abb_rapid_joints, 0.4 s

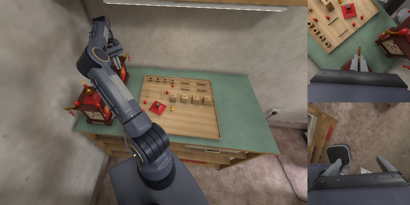R joints 28 1 1 83 -18 87 -28, 342 -463 348, 0 0 -100, 0 -100 0, 110. L joints 106 43 57 42 -34 106 -150, 112 714 204, 6 -35 -94, -98 -18 0, 5. Torso joints 480. Base. Head 62 55. Camera 5 65 723, 27 51 -82, 88 -47 0
T_ROB_R: MoveAbsJ [27.7,0.9,0.7,82.8,-17.8,87.0,-27.5], vmax, fine, tool0;
T_ROB_R: g_MoveTo 110.0;
T_ROB_L: MoveAbsJ [105.8,43.5,57.0,41.7,-33.7,106.1,-149.5], vmax, fine, tool0;
T_ROB_L: g_MoveTo 5.2;
Set_torso [479.8];
Set_base [0.0,0.0,0.0];
Set_head [62.0,55.0];

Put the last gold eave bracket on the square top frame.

T_ROB_L: MoveAbsJ [106.0,43.8,56.9,42.4,-33.7,105.3,-149.4], vmax, fine, tool0;
T_ROB_L: g_MoveTo 0.2;
